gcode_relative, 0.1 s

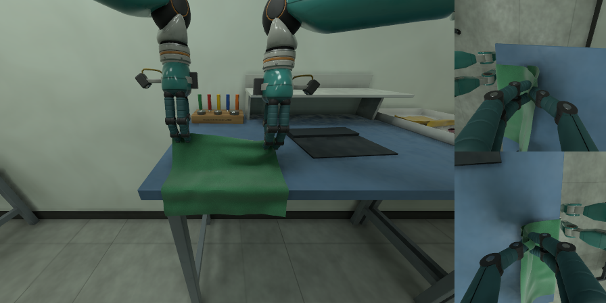R 514 -100 915, -17 0 -99, -99 -1 17, 0, tips 0 -8 145, 12 4 147, -12 5 146. L 533 105 926, -17 0 -99, 99 0 -17, 0, tips 0 7 147, 12 -6 147, -12 -5 148. Base. Head 0 29. Camera 199 0 1062, 88 0 -48, 0 -100 0

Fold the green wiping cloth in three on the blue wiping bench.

T1 G91 G1 X4.3 Y0.3 Z-4.6 A0.1 B0.2 C0.0 S0.0
T2 G91 G1 X5.6 Y-0.1 Z-5.9 A0.0 B0.2 C0.0 S0.0
